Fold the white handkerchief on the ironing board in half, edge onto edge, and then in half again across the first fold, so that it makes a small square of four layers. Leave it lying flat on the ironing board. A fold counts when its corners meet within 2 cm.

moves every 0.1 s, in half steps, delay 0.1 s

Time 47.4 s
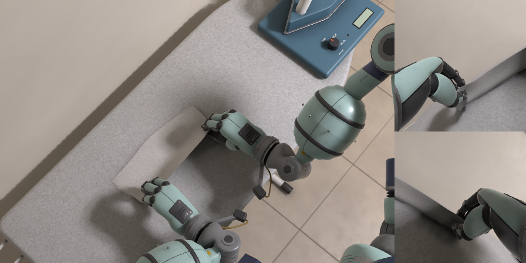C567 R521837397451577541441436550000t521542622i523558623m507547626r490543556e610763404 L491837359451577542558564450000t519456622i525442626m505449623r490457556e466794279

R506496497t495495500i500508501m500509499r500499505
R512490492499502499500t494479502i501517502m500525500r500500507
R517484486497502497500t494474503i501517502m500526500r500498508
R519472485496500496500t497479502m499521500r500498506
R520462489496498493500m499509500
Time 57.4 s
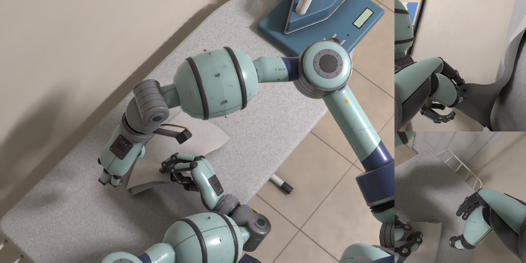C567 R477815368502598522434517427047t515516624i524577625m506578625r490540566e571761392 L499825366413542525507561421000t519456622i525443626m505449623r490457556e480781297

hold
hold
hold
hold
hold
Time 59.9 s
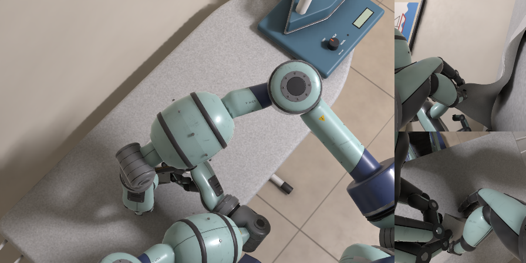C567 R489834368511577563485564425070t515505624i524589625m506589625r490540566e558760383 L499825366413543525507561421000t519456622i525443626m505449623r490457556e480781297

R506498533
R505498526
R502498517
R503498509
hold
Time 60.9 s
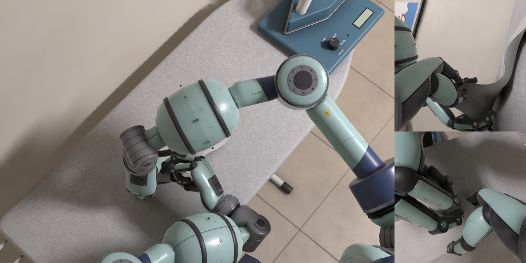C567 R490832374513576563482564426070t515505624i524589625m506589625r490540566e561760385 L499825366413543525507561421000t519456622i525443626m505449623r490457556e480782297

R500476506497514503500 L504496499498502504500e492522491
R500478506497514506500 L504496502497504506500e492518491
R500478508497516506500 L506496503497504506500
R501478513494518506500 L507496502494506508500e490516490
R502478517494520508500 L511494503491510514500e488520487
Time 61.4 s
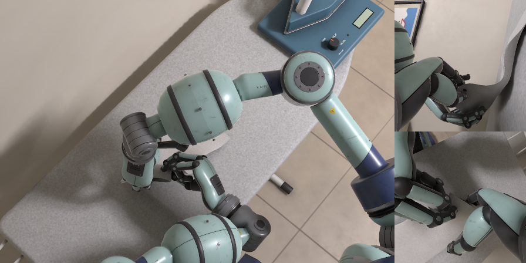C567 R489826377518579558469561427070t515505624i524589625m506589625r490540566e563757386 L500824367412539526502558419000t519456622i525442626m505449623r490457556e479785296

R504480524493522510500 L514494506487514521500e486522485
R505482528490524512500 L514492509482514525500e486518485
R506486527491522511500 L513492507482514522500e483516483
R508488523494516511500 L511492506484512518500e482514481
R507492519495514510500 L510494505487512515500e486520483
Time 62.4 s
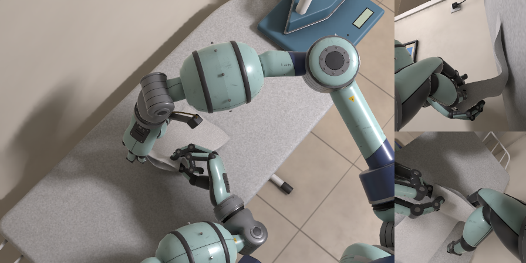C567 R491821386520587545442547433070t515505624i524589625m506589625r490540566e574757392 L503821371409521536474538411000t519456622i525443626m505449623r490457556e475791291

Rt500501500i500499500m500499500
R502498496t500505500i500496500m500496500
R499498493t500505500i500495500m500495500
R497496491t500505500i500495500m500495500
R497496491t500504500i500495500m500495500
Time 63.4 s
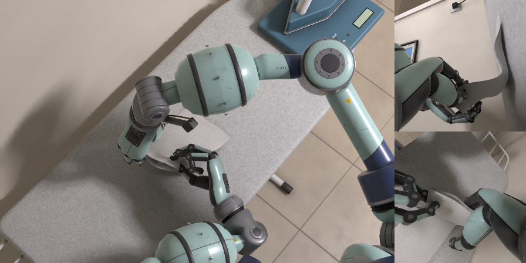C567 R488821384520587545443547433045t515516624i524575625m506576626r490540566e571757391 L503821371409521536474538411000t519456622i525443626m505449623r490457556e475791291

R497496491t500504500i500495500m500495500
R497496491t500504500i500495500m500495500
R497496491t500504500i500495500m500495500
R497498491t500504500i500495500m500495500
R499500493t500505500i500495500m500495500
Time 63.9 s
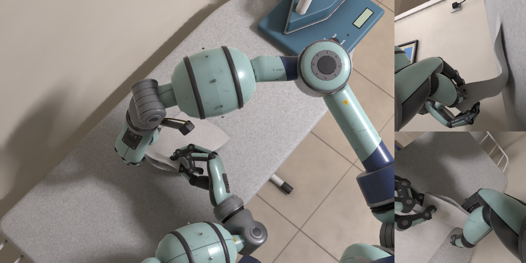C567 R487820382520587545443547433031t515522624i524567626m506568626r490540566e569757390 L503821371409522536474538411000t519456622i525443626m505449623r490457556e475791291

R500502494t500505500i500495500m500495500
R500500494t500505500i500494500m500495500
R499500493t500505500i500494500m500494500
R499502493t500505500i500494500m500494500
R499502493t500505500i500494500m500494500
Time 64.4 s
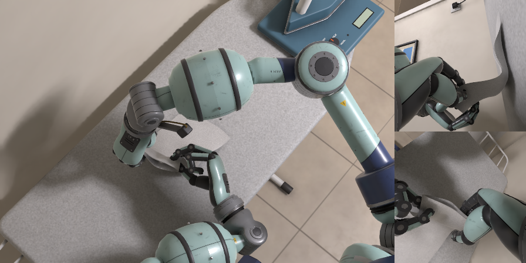C567 R486821381520587545443547433014t515530625i524559626m506559626r490540566e568757390 L503821371409522536474538411000t519456622i525443626m505449623r490457556e475791291

R499502493t500505500i500494500m500494500
R500500494t500505500i500494500m500494500
Rt500505500i500493500m500494500
Rt500505500i500493499m500494500
Rt500506499i500494498m500494499
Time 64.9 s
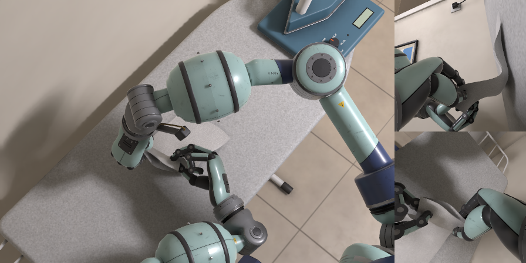C567 R485821380520587545443547433002t515535625i525551626m506551626r490540566e568757389 L503821371409522536474538411000t519456622i525443626m505449623r490457556e475791291

Rt500508500
Rt500509497i498495498m500495497
Rt501518494i496491497m499491495r500500497
Rt502525490i495487495m498487493
Rt502526490r500500497
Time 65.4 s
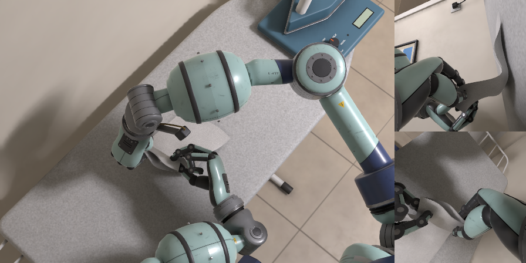C567 R485821380520587545443547433000t515534626i525550626m508549626r490540564e568757389 L503821371409522536474538411000t519456622i525443626m505449623r490457556e475791291

Ri495488495r500500497
hold
Rr500500497
Rr500501497
Ri498488495
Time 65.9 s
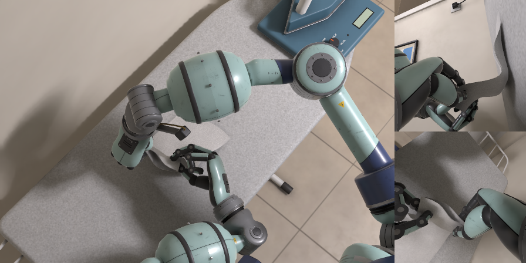C567 R485821380520587545443547433000t515534626i522549625m508549626r490541559e568757389 L503821371409522536474538411000t519456622i525443626m505449623r490457556e475791291

R504498499499500501500r500501497 L504498499499502501500
R510496505494500506500r500501498 L510498505493504504500
R517492515488500511500 L514496512488508508500
R522492520484500512500r500501499 L519496517487510510500
R523494522483500514500r500501499 L519498517486510511500
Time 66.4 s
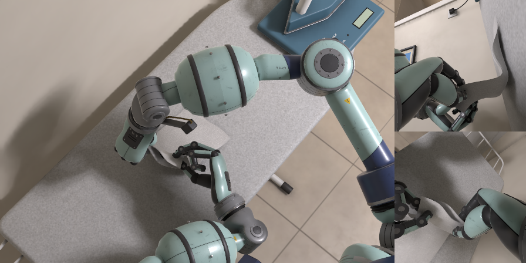C567 R488821383514591538440539430000t515534626i523549625m508549626r490542556e574759394 L506821373410520539468530410000t519456622i525443626m505449623r490457556e476788292

R522494520483500514500e531526521 L518498516487508512500
R522494520483500514500 L518500516486508511500e508482509
R522496520484502515500 L519500515484510512500
R523498522484502515500 L518498516484512512500
R525504523481500515500 L519506517481510512500
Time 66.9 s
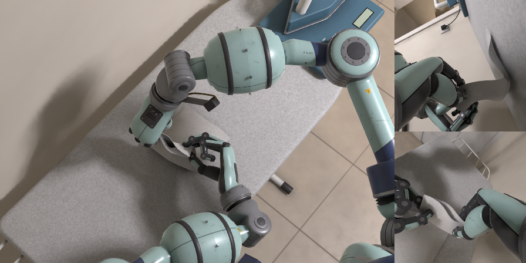C567 R493820389500598522435517426000t515534626i523549625m508549627r490543556e587764400 L511821379412515545456512411000t519456622i525443626m505449623r490457556e478783295

R522500523481500515500 L519504517480510514500e501498504
R523504522481502515500 L519504517478512512500e497510497
R523506522480502516500 L518506516477512514500e496518496
R523504522480500519500 L518504516476512515500e497514497
R523514522478500518500 L521510516474512516500e500514500
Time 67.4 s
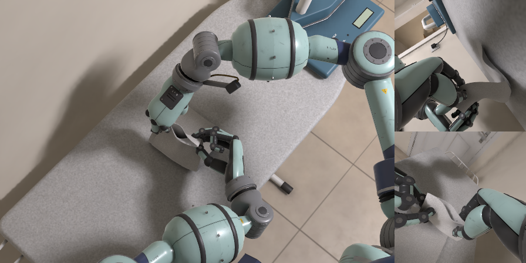C567 R498822394486599506434495425000t515534626i523549625m508549627r490543556e600774405 L515822384415513551448489415000t519456622i525443626m505449623r490457556e480784297

R523518522478502518500 L519512517471512516500e507518504
R522518523478502518500 L519514517470510518500e508520506
R522520520481500518500 L518516516471508516500e511520509
R521526516481500515500 L518520513471508513500e510524507
R519526517481502515500 L515516513473506515500e515526510
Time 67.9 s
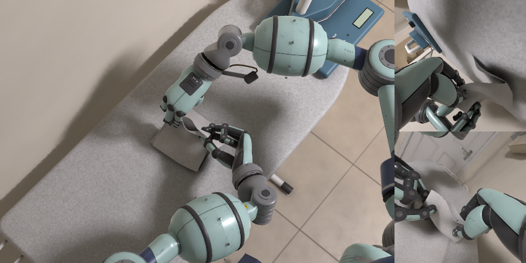C567 R503828400469594486437468429000t515534626i523549625m508549627r490543556e610786406 L520827389418515555445457429000t519456622i525443626m505449623r490457556e483788299

R517526517483502517500 L514516515474506513500e517522512
R517532515484502515500 L515522513474504513500e519528512
R515534510484500512500 L515524510474502513500e524532513
R510518507490500510500 L510512507484502509500e515522507
R506510500
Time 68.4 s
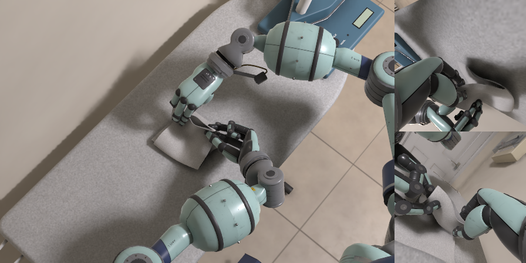C567 R506835404458587475441453435000t515534626i523549625m508549627r490543556e615795405 L522832392418516554449438441000t519456622i525442626m505449623r490457556e489793303

L502500496
hold
hold
hold
R506500503e477518497 L501498499
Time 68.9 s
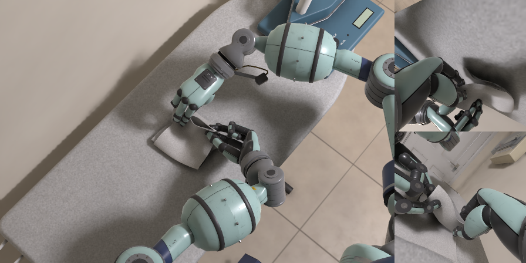C567 R506835403458587475441453435000t515534626i523549625m508549627r490543556e615795405 L522833392418517554448438441000t519456622i525442626m505449623r490457556e489794303

R510500507e476518498
R508500506e476514498
hold
hold
hold
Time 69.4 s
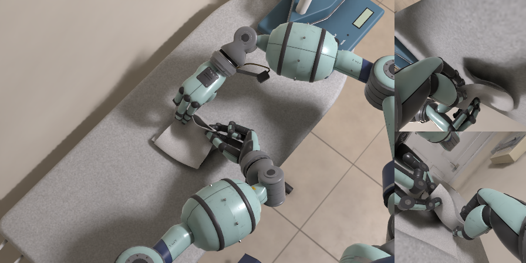C567 R507835405458587475441453435000t515534626i523549625m508549627r490543556e615797405 L522833392418517554448438441000t519456622i525442626m505449623r490457556e489794303

L504498499500498500500t499485493
R504496499t502517494i499496498m498496496r500499502 Lt498493496i498507497m501499499r500501502e501518499
R506496500t501500498i501511501m499510499r500499505 L510498499t497510501i499495499m501488502r500502506e503528497
R506496503t500488499i501519501m500519500r500498509 L513496499t497521502i499487499m501480502e506532497
R508494509t500485499i500520499m499521499r500498508 L520494498503500497500t497523502i499485500m500481502r500501506e509534497
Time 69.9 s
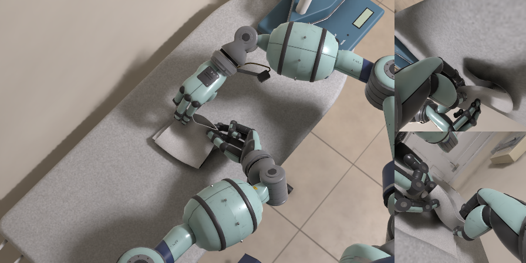C567 R507835406458587475441453435019t515530624i525563626m508563626r490541563e616797405 L524832392417517554449439440021t516470624i524434625m506434625r490459562e491798303

R511494512i499514499m498514499 L528494495506498494500t499514502i500490501m500490501r500501505e511540497
R514492515t500495500i499506499m498505499 L531492492507498493500t499505500e510530499
R514486515501502499500i500501500 L530488488509498489500e503518497
R512476513504504496500 L524478485512496489500i500501500e499512496
R511470509507508493500 L519468485513494488500
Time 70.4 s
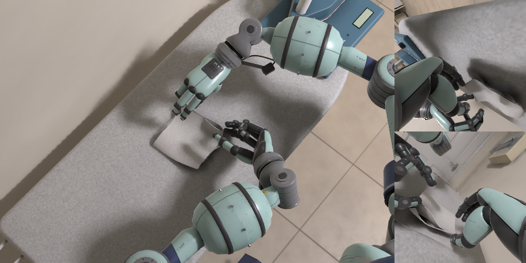C567 R510831410460589477438455435036t515521624i524572625m506572625r490540566e617795405 L531829390417520553445449434036t515478624i524428626m506428625r490460566e493804303

R508462506510510493500 L510458485517492483500
R506462500510510490500 L499452482519490482500e478490488
R502468496509510492500 L488454476517490483500e471486484
R499474493507508493500 L480456473515492486500e465492478
R499478493507508493500 L477462470513492488500e464488476
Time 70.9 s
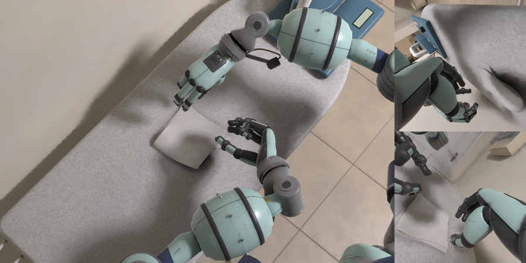C567 R511824411464592487430464438036t515521624i524572625m506572625r490540566e620788405 L529818385417525550444467424035t515478624i524428626m506428625r490460566e489802301

R500478494507508493500 L475462468513492488500e461474476
R499478493507508493500 L473462465515492486500e457480469
R497484491506508492500 L470468465513492488500
R496482490506508492500 L467470465513492488500
R497484491504508493500 L467472465513492488500
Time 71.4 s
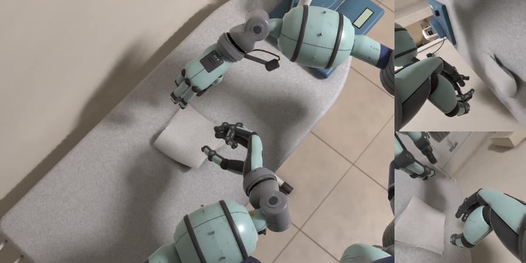C567 R510819410471595495423473442036t515521624i524572625m506572625r490540566e620783406 L520809376417529547447483417035t515478624i524428626m506428625r490460566e479798294

R496488490506508494500 L464474465512490486500
R493488487506508494500 L458476465512490486500
R493488484506508492500 L456476465512492486500
R493490484506508492500 L451476463513492485500
R491494481506508492500 L443478457516490482500
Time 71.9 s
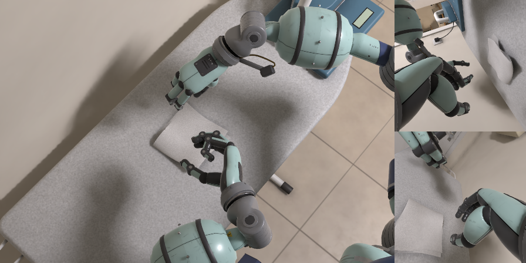C567 R508817407477597502418482447036t515521624i524572625m506572625r490540566e619779406 L508803367418536544453500412035t515478624i524428626m506428625r490460566e470801283

R488498478507512490500 L433478453519488476500e461540421
R486502477507512490500 L431482450519488474500e463540414
R487506474505512490500 L435488454518488475500
R493504484503508494500 L463492472510494485500
R500500492
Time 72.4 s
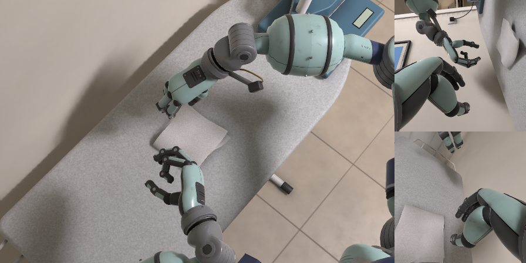C567 R504818402486599508412491454036t515521624i524572625m506572625r490540566e614775406 L491800356423546543463522410035t515478624i524428626m506428625r490460566e462808265

R504498499
hold
hold
hold
hold
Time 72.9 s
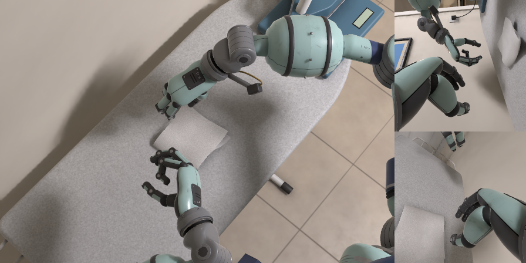C567 R504818402486599508412491454036t515521624i524572625m506572625r490540566e614775406 L492800356422546543463522410035t515478624i524428626m506428625r490460566e462808265

R503498497
hold
hold
hold
R512502489500490497500t500496500i500504500m500504500
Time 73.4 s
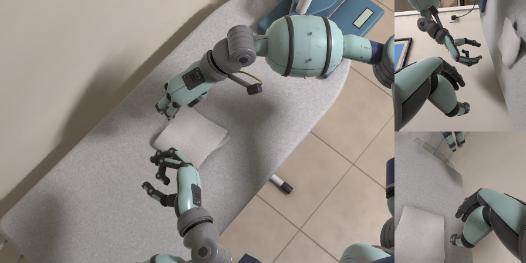C567 R505818402486599508412491454036t515521624i524572625m506572625r490540566e614775406 L492800356422546543463522410035t515478624i524428626m506428625r490460566e462808265

R523506478499482493500t500493500i500508500m500507500
R530512471497476491500t500490500i500510500m500510500e479508501
R533516468496472490500t500489500i500511500m500511500e476506501
R533518468497472489500t500490500i500510500m500510500
R532522467497472489500t500493500
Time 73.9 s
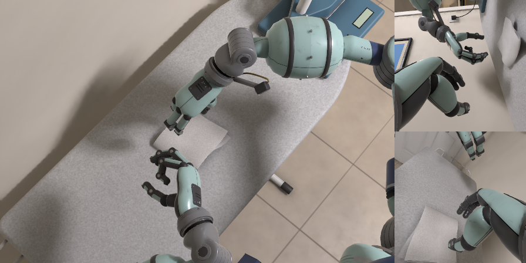C567 R513822394493600504425497434066t515507624i524588625m506588625r490540566e615776406 L492800356422546543463522410035t515478624i524428626m506428625r490460566e462808265

R531528468496470490500
R528532474496472490500
R526542478497478491500
R522548479499484493500
R516548485
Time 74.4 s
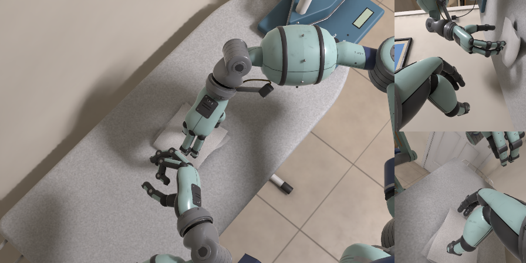C567 R519832389500600500440500420070t515504624i524589625m506589625r490540566e613781406 L492800356422546543463522410035t515478624i524428626m506428625r490460566e462808265

R509538492500496500500
R506526497
R504516499e479504501
R501508499e477500499
R501498499e477504499
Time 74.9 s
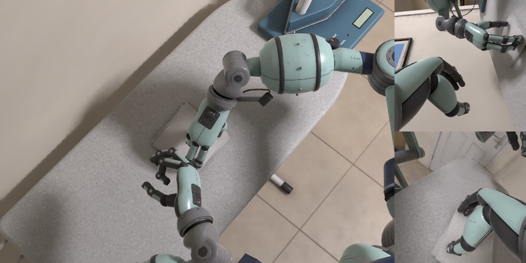C567 R520839388500600500441500419070t515504624i524589625m506589625r490540566e613783406 L492800356422546543463522410035t515478624i524428626m506428625r490460566e462808265

R501482499
R503464500500502500500
R501440507500506500500
R502422514500510500500
R501424518499520501500
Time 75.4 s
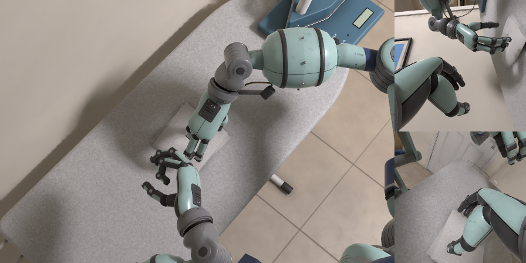C567 R520827390500600500438500422070t515504624i524589625m506589625r490540566e614779406 L492800356422546543463522410035t515478624i524428626m506428625r490460566e462808265

R501436521499528501500e499476499
R502442526499532501500e501478499
R503444530497534503500e501484499
R503446535498534504500e499484499
R505452540498532504500e499486499
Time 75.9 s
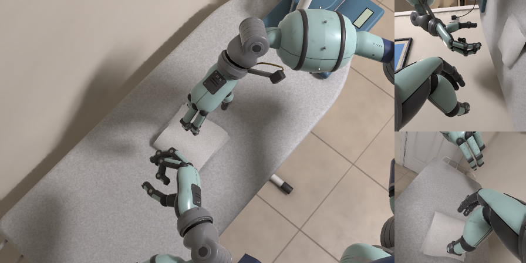C567 R520810399497600498416497446070t515504624i524589625m506589625r490540566e621773405 L492800356422546543463522410035t515478624i524428626m506428625r490460566e462808265

R505460534500526503500
R505470526499520501500
R502482514499512501500
hold
hold
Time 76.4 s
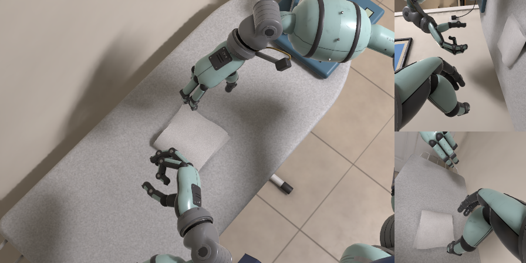C567 R520805404495600498410495457070t515504624i524589625m506589625r490540566e623771404 L492800356422546543463522410035t515478624i524428626m506428625r490460566e462808265

hold
R486516491501496499500
R471536486503492497500
R459552483503488497500
R457560483502486496500
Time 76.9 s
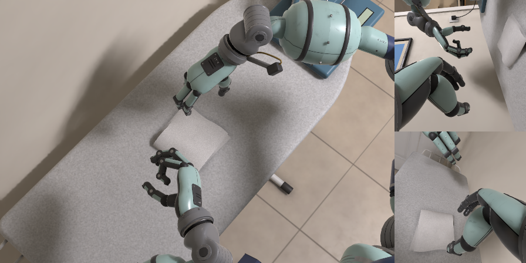C567 R514812402497600499412497452070t515504624i524589625m506589625r490540566e617773405 L492800356422546543463522410035t515478624i524428626m506428625r490460566e462808265

R459568483502484496500
R465572486503486497500e425526499
R475574488503490500500e441528498 L503498497
R483570491501494501500
R492560494500496500500
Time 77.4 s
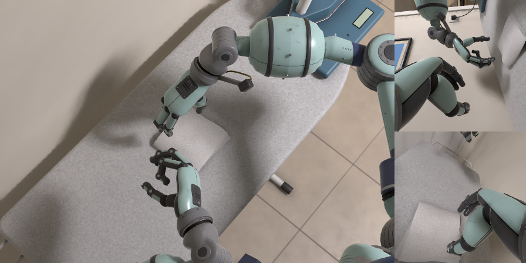C567 R505833399500600500418500442070t515504624i524589625m506589625r490540566e606779406 L492800356422546543463522410035t515478624i524428626m506428625r490460566e462808265

R497544497
R500528497
R501516499
R503506497
R503500497
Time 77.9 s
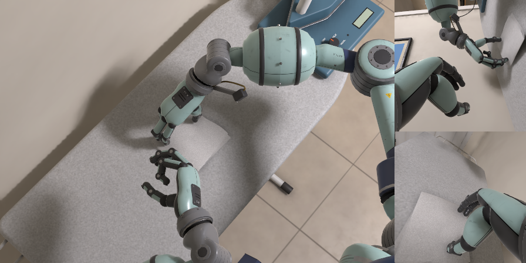C567 R504839399500600500419500442070t515504624i524589625m506589625r490540566e604783406 L492800356422546543463522410035t515478624i524428626m506428625r490460566e462808265

R504488499m501501501
R506470500
R508442503e486476497
R513418507500502500500
R521410513501508501500
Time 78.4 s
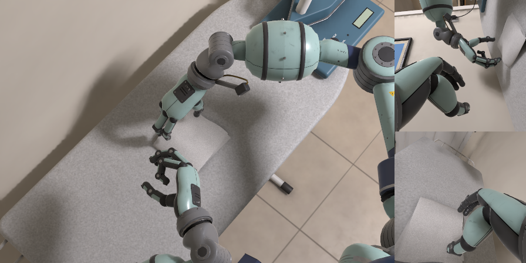C567 R506828400500600500418500442071t515504624i524589625m507590626r490540566e606778406 L491800356422546543463522410035t515478624i524428626m506428625r490460566e462809265

R529414519500516503500m499500500
R536422524497520503500
R543426528497520503500
R547430532500522503500e528478498
R550438532500520503500e530480497
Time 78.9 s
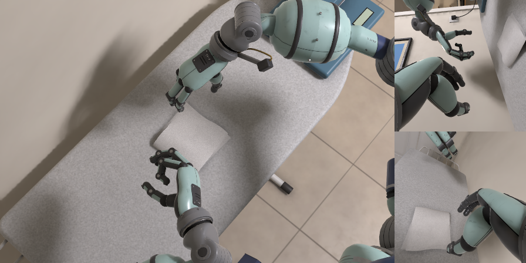C567 R517806409496600500409497459071t515504624i524589625m506590626r490540566e618771405 L492800356422546543463522410035t515478624i524428626m506428625r490460566e462808265

R546448531497518503500
R539464524499514501500
R522480515
R508494503500502500500
hold
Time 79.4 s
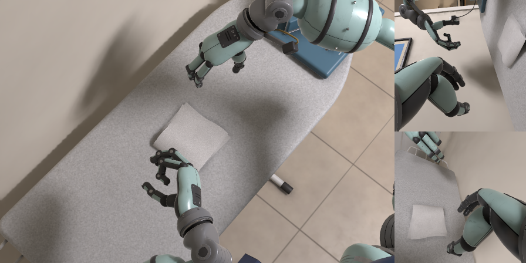C567 R523799413495600499406495467071t515504624i524589625m506590626r490540566e626769404 L492800356422546543463522410035t515478624i524428626m506428625r490460566e462808265

hold
hold
hold
hold
hold
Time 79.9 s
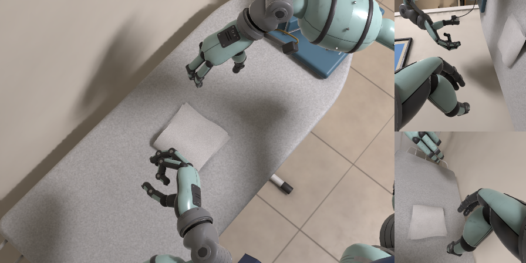C567 R523799413495600499406495467071t515504624i524589625m506590626r490540566e626769404 L492800356422546543463522410035t515478624i524428626m506428625r490460566e462808265

hold
hold
hold
hold
hold
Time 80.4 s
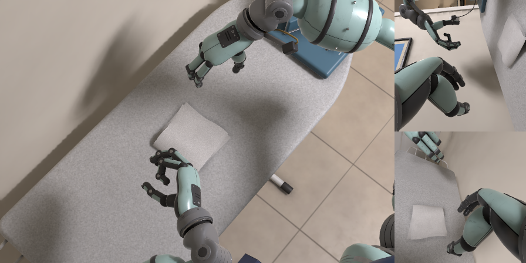C567 R523799413495600499406495467071t515504624i524589625m506590626r490540566e626769404 L492800356422546543463522410035t515478624i524428626m506428625r490460566e462808265

hold
hold
hold
hold
hold
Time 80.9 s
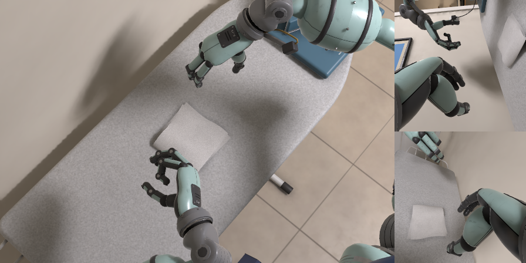C567 R523799413495600499406495467071t515504624i524589625m506590626r490540566e626769404 L492800356422546543463522410035t515478624i524428626m506428625r490460566e462808265

done
